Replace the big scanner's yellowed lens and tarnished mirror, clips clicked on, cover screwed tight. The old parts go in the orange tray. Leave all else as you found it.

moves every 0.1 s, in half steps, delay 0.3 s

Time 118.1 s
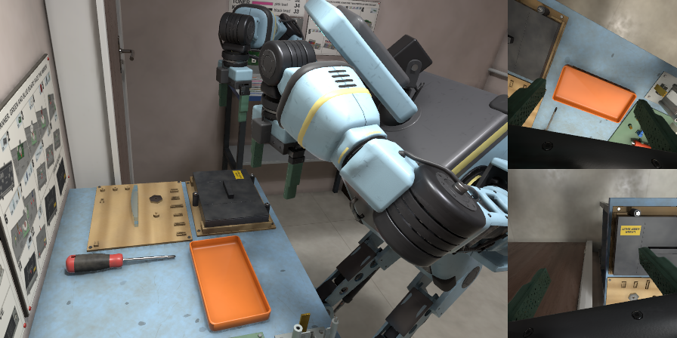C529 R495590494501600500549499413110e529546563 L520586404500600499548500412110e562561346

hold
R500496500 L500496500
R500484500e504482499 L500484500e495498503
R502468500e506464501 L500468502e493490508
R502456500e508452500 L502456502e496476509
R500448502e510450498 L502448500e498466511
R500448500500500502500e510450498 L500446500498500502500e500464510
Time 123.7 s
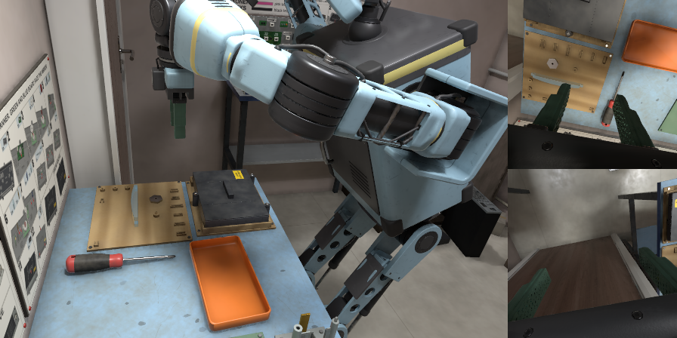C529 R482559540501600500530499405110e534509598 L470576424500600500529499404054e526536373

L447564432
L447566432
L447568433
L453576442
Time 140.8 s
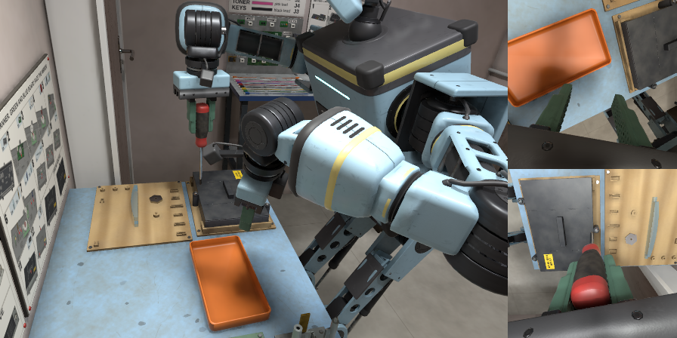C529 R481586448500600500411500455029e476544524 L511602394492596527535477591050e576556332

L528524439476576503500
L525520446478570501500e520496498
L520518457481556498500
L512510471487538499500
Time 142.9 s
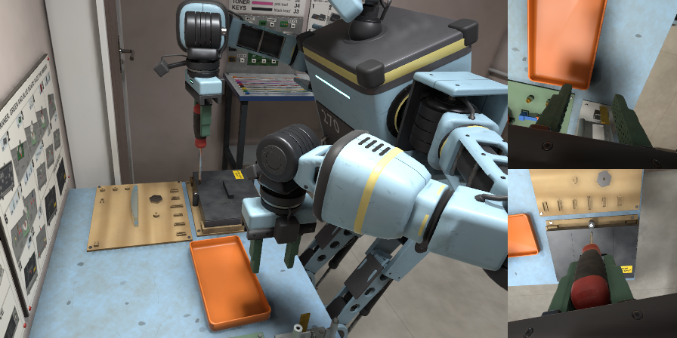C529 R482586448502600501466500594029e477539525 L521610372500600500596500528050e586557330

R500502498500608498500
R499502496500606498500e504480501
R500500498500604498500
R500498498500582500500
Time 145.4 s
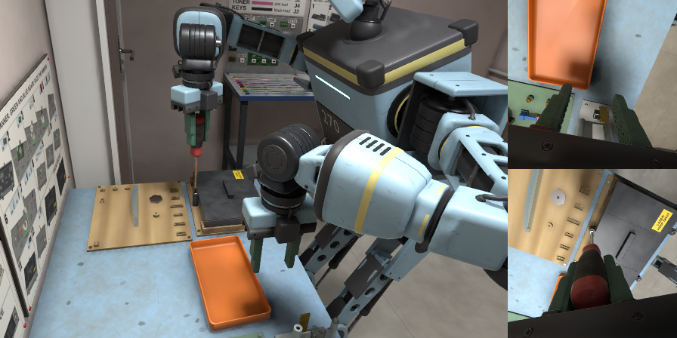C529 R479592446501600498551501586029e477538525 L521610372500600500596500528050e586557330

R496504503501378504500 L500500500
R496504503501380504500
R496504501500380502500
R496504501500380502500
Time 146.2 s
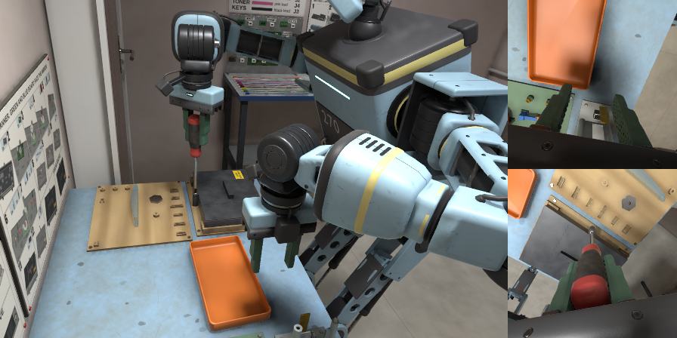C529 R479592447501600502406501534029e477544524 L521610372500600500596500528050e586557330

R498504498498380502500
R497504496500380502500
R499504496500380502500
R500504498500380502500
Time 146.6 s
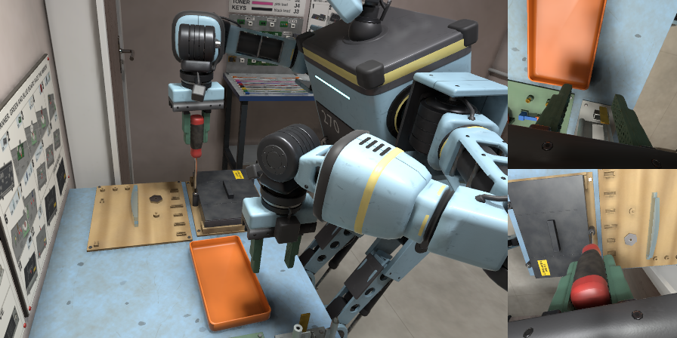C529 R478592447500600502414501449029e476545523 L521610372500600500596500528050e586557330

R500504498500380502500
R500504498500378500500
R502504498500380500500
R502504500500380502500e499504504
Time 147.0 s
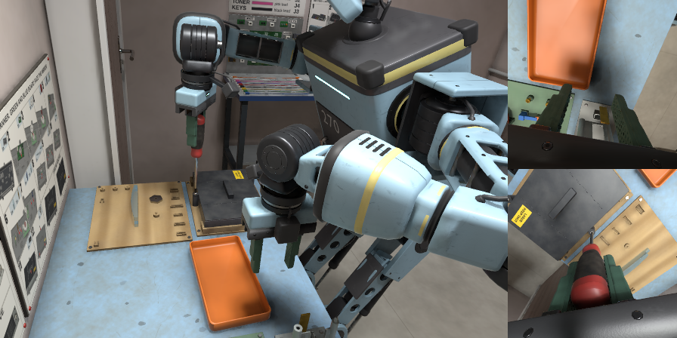C529 R478592446498600501485501401029e476547523 L521610372500600500596500528050e586557330

R502502500500388502500
R502494500500430500500
R500486500502482500500e502484500
R500486500502544500500e505464503
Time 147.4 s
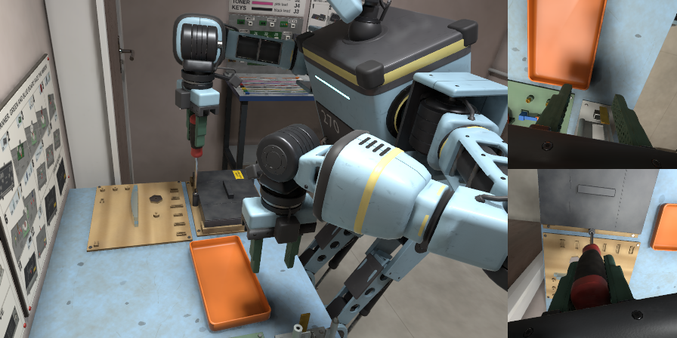C529 R478592446498600499568501426029e476549523 L521610372500600500596500528050e586557330

R498494500500594500500e505466503
R498498500500616498500
R498500502500620498500
R498498502500620498500
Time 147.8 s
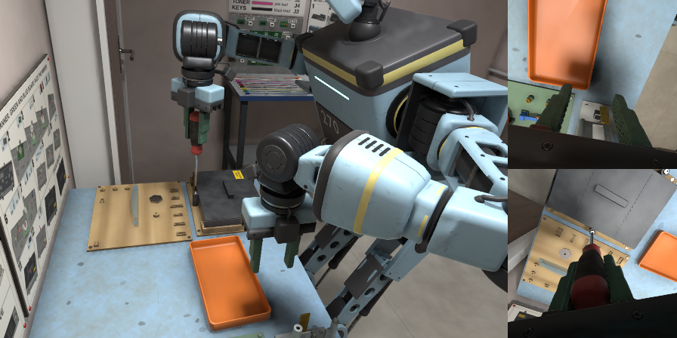C529 R478590446498600499578501438029e476545523 L521610372500600500596500528050e586557330

R498498502500620500500e503484504
R500500502500620500500
R500500502500622498500
R500500502498620498500
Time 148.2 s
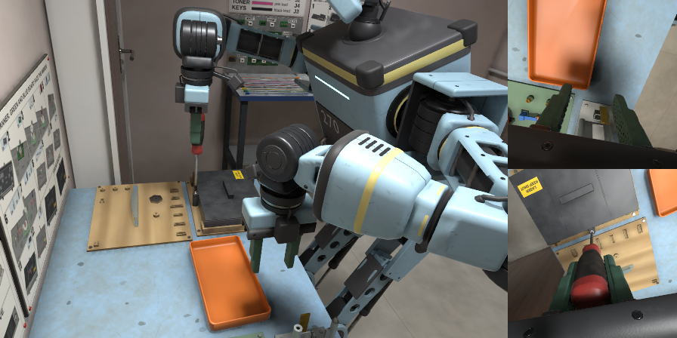C529 R478590446498600501503501400029e477542523 L521610372500600500596500528050e586557330

R500500502500620500500e503484505
R502498502500620498500
R502498502500620498500
R500500502500620498500
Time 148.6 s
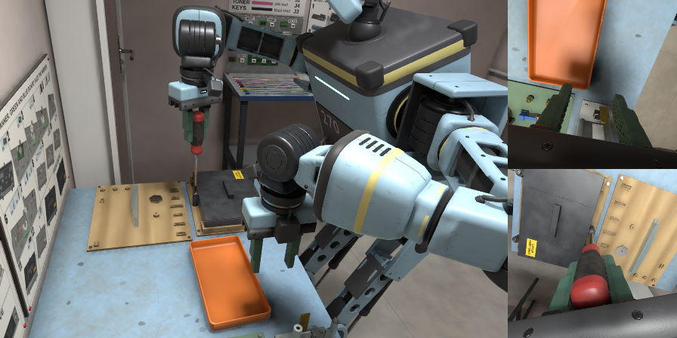C529 R478590447499600502424501435029e477540524 L521610372500600500596500528050e586558330

R502500502500620498500e505478503
R502500500500622500500
R504498499500620500500
R504500499500620498500
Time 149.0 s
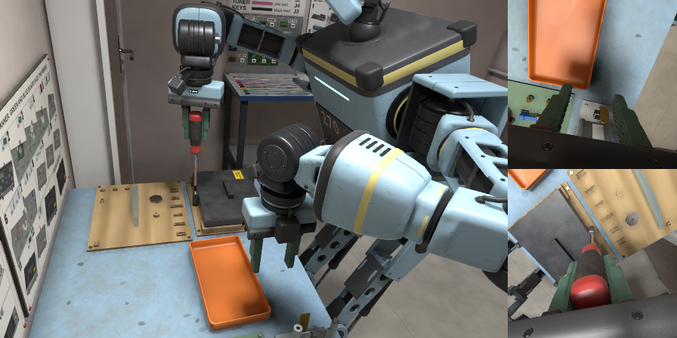C529 R478590447501600502402501518029e478537524 L521610372500600500596500528050e586558330

R502498498500620498500
R502498498500620498500
R502500498500620498500e510472498
R502510498500620498500
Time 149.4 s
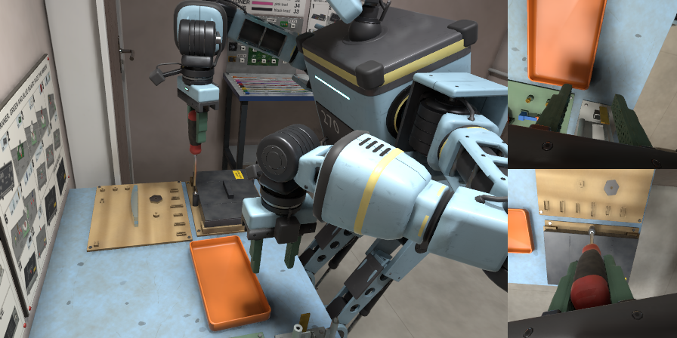C529 R479590447501600500453500588029e479532525 L521610372500600500596500528050e586557330

R501516496500612498500
R500514498500572498500
R500504500500526500500
R500502500
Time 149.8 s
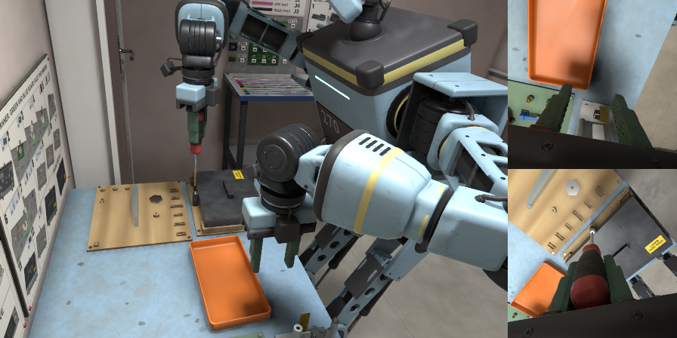C529 R479591447501600499539501592029e481527525 L521610372500600500596500528050e586557330

hold
R498502500500490500500
R498504502500450500500
R499506504500406500500
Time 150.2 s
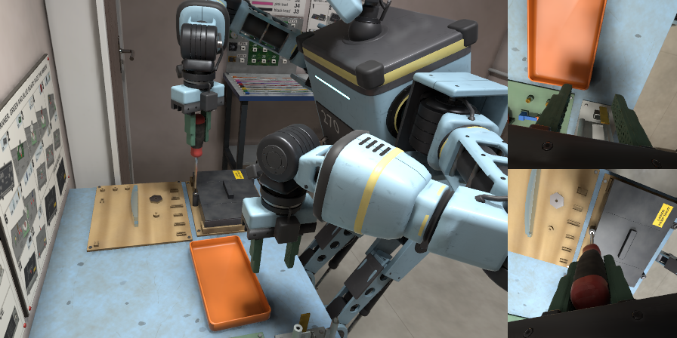C529 R479592446500600498567501575029e481526524 L521610372500600500596500528050e586557330

R499506504500384502500
R498506502500378502500e492524500
R496506503500378502500
R496506503500376502500
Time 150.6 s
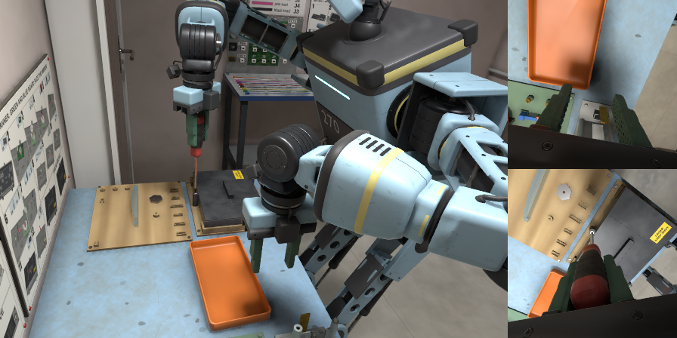C529 R479592447501600499537501593029e480529525 L521610372500600500596500528050e586557330

R496506503500376502500
R496506503500378502500e496516499
R496506501500378502500
R496506501500378502500
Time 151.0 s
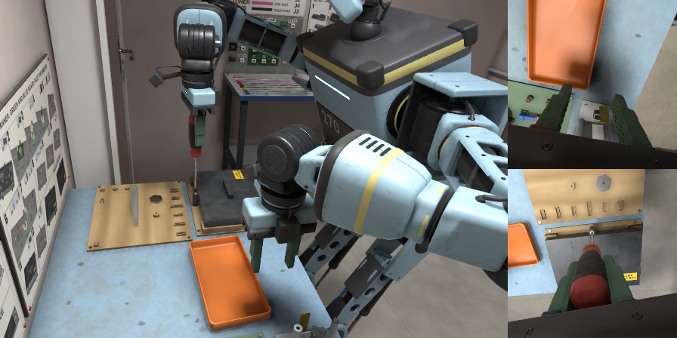C529 R479592447502600500450501587029e479534525 L521610372500600500596500528050e586557330

R496506499500378502500
R496506499500378502500e497514496
R496506499500378502500
R498506498500378500500
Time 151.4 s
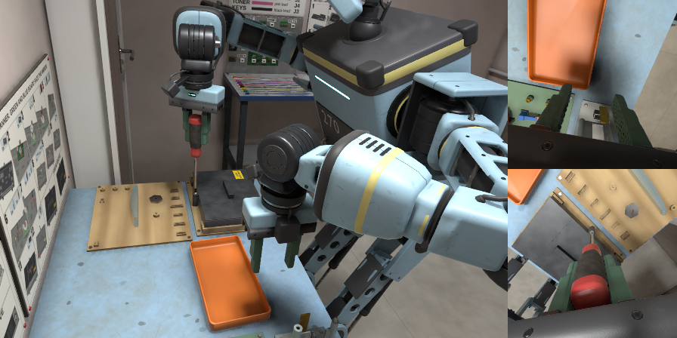C529 R479592447501600502401501516029e478537524 L521610372500600500596500528050e586557330

R498506498500378500500
R500506498500376502500e498510498
R500506498500378502500
R500506498500378500500
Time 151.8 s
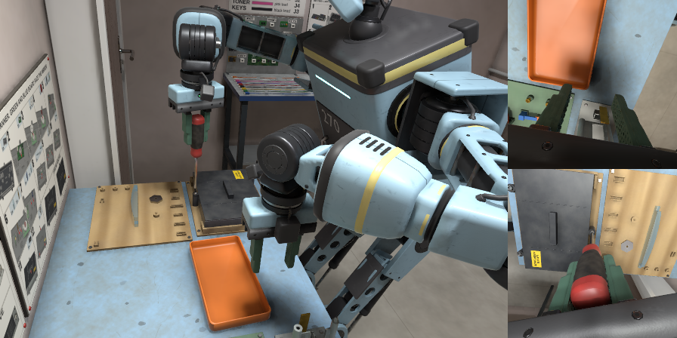C529 R478592447499600502426501433029e477540523 L521610372500600500596500528050e586557330

R500506498500376500500
R502506500500378500500
R502506500500378502500e498508502
R502504500500386500500
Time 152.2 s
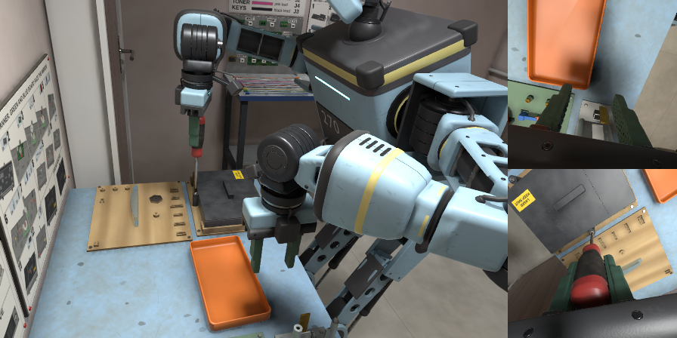C529 R478592446498600501506501400029e477542523 L521610372500600500596500528050e586557330

R500496502500426500500
R500488502500480500500
R500486500502544500500
R500492500502594498500
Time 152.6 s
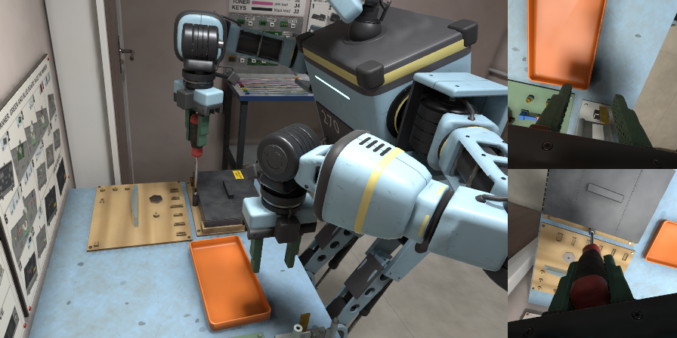C529 R479592446498600499580501440029e476544524 L521610372500600500596500528050e586557330

R498498500500616498500
R496500503500620500500e503484504
R498500502500620500500
R500500502500620498500
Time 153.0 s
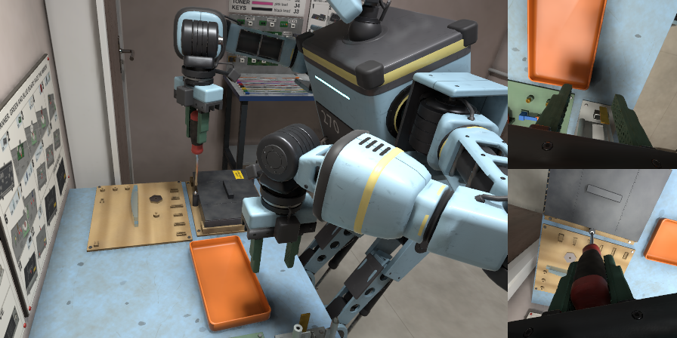C529 R479590446498600500565501424029e477543524 L521610372500600500596500528050e586557330

R500498502500620498500
R498500502500622498500
R500500502500620500500e504482499
R500500502500620500500
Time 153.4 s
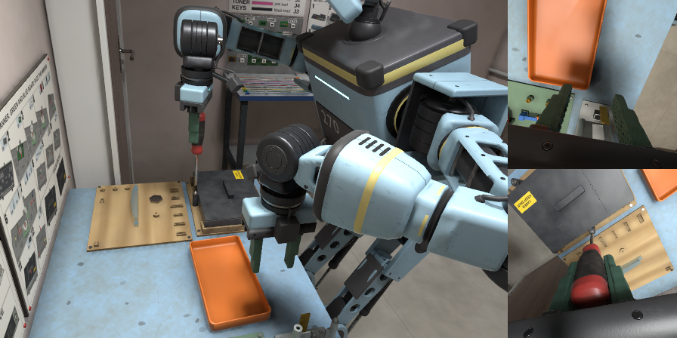C529 R478590446498600501481501402029e477540523 L521610372500600500596500528050e586557330

R502498502500620498500
R502498502500620498500
R502500502500620498500e505480503
R502500500500622500500
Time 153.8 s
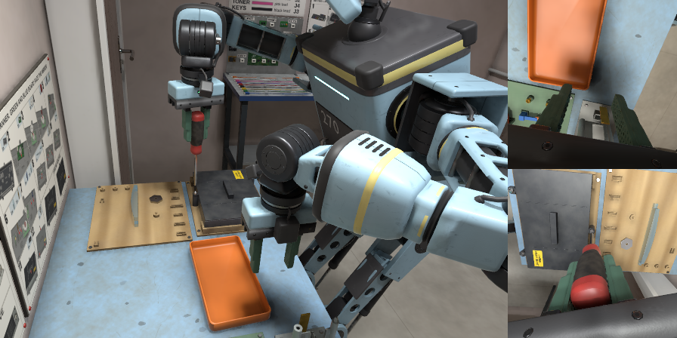C529 R478590447499600502412501453029e478537524 L521610372500600500596500528050e586558330

R502498500500620500500
R502500500500620498500
R502498500500620498500
R504500499500620498500e509474502
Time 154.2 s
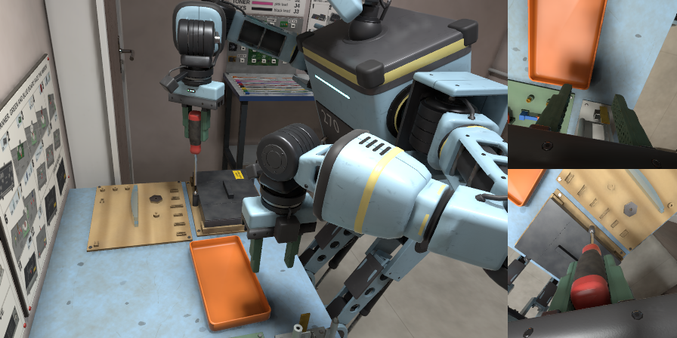C529 R479590447501600502408500540029e479533524 L521610372500600500596500528050e586557330

R502500498500622500500
R502500498500620498500
R502510498500618498500
R500518498500612498500
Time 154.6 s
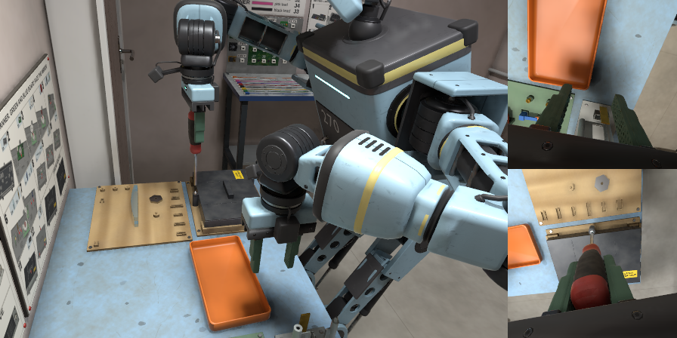C529 R479590447502600500474501596029e480530525 L521610372500600500596500528050e586557330

R500514498500572498500
hold
R500506500500504500500
hold
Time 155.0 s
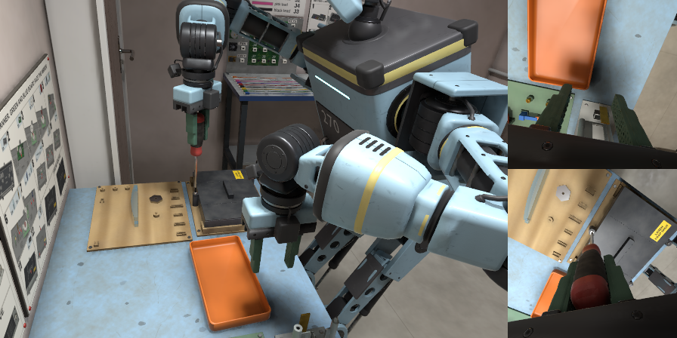C529 R479592447501600498557501582029e482526525 L521610372500600500596500528050e586557330

hold
R500506500500448500500
R500506502500400502500e492520500
R498506502500380502500
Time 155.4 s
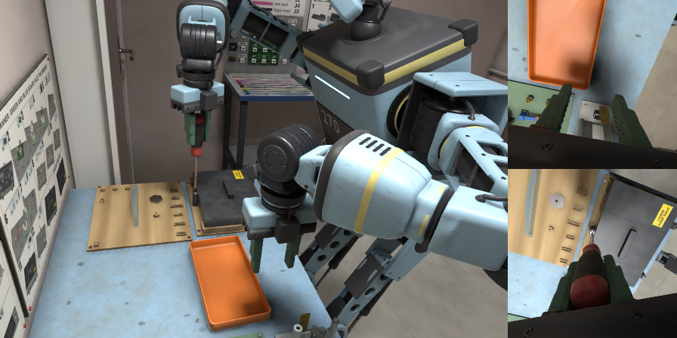C529 R479592447501600498567501575029e482525525 L521610372500600500596500528050e586557330

R498506502500376502500
R496506503500376502500
R496506503500376500500
R496506503500378500500e494522499
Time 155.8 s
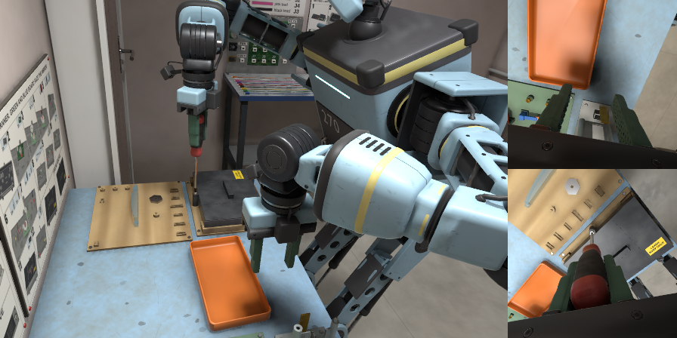C529 R479592447501600499516501599029e481528525 L521610372500600500596500528050e586557330

R496506503500376502500
R496506501500378502500
R496506501500376502500
R496506499500376502500e496516501
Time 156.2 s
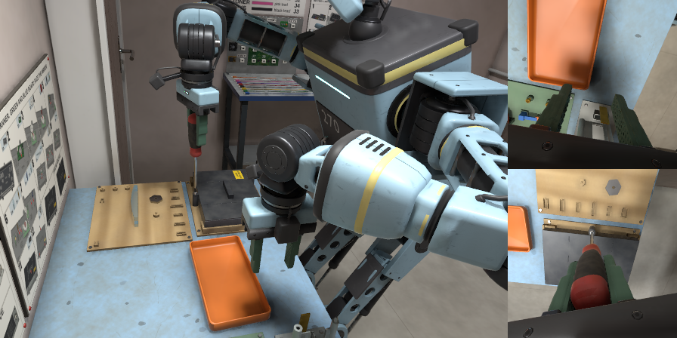C529 R479592447502600501433501574029e479533525 L521610372500600500596500528050e586557330

R496506499500378502500
R498506498500376502500
R498506498500376502500
R498506498500376500500e498510500
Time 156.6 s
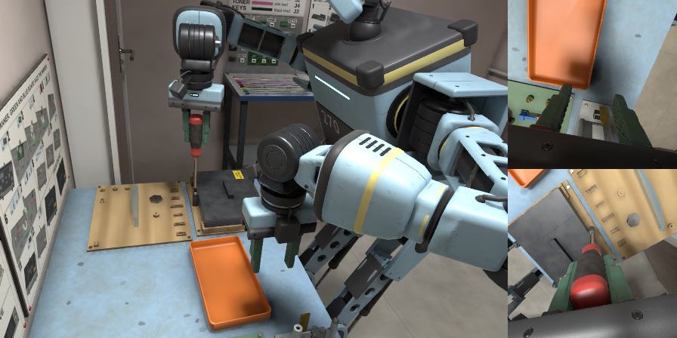C529 R478592447500600502400501494029e478537524 L521610372500600500596500528050e586557330

R498506498500376500500
R500506498500378502500
R500506498500376502500
R500506498500376500500
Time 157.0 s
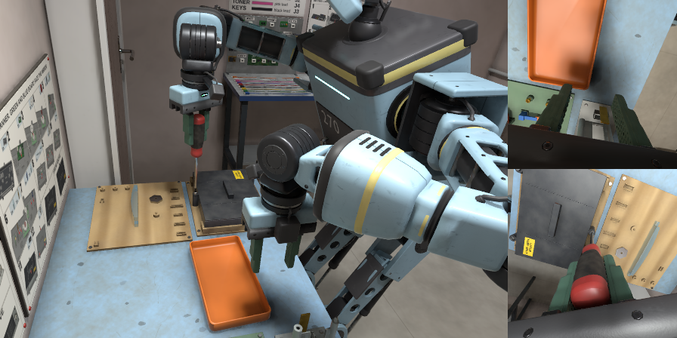C529 R478592447499600502443501418029e477539523 L521610372500600500596500528050e586557330

R500508500500378500500
R502508500500376502500e497512507
R502506500500384502500e498508502
R500496500502426500500
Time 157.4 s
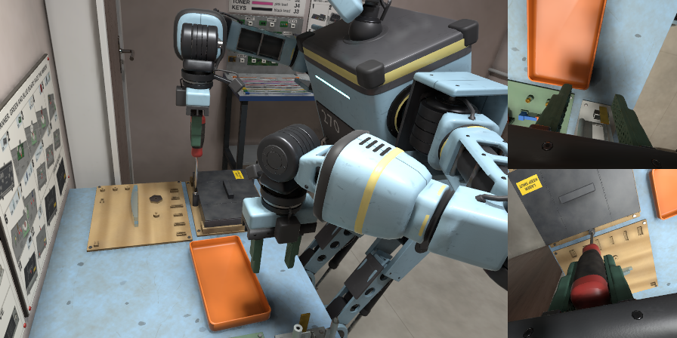C529 R478592446498600500527501404029e477542524 L521610372500600500596500528050e586557330

R500488500502480500500
R500486502500544500500
R498492502500592500500
R498498502500614498500
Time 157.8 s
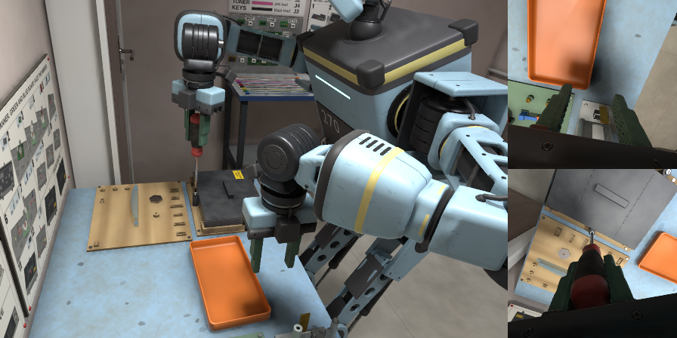C529 R479592446498600499586501448029e477544524 L521610372500600500596500528050e586557330

R498500500500620498500e504482497
R498500500500620498500
R498498502500620498500
R500498502500622498500
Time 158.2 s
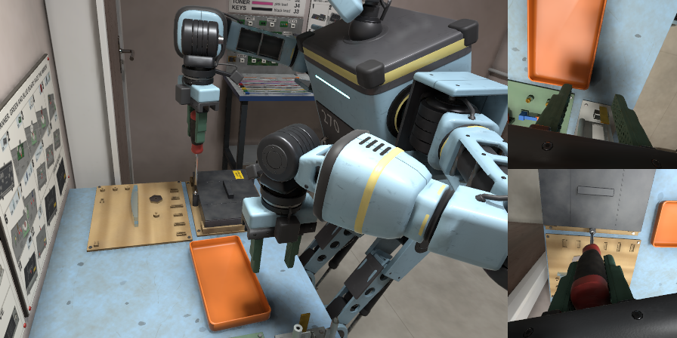C529 R478590446498600500546501411029e477542524 L521610372500600500596500528050e586557330

R498500502500622500500
R500500502500620500500
R502500502500620498500e505480503
R502500502500620498500
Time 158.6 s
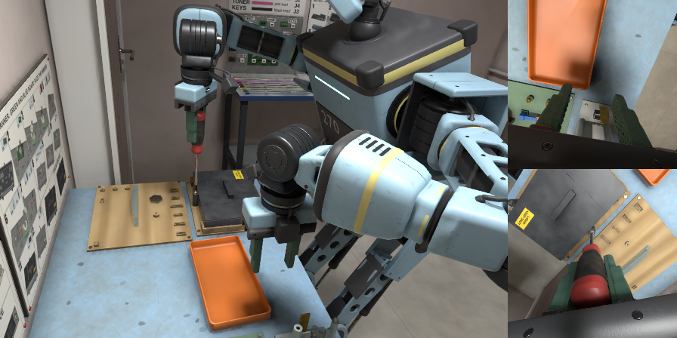C529 R478590447499600502459501409029e478539524 L521610372500600500596500528050e586557330

R500498502500622500500
R502500502500622500500
R502500502500620498500
R502500500500620498500e506480501
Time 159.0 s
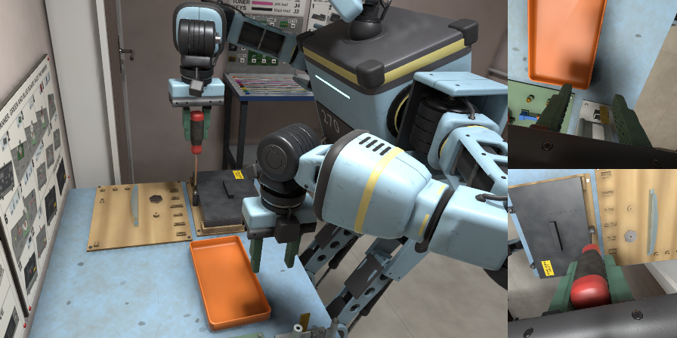C529 R478590447500600502403501474029e479535524 L521610372500600500596500528050e586557330

R502500500500620498500
R504498497500620498500
R504498499500620498500
R502500498500620500500e511472502
